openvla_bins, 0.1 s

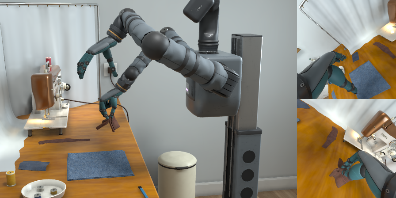R -181 79 1768, -1 98 22, -100 -1 2, 0, tips 15 37 125, 25 50 126, 8 51 125, -10 42 57, -21 41 51. L -176 -87 1372, 0 97 22, 99 -4 16, 96, tips 15 12 123, 21 -106 124, 4 -106 125, -13 -107 122, -28 -104 102. Camera 545, 0 -97 -22

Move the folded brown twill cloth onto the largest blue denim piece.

128 128 128 128 128 128 0 128 128 128 128 128 128 128 128 128 128 129 127 128 128 128 128 128 128 128 128 128 255 128 128 128 128 128 128 128 128 128 128 128 128 128 128 128
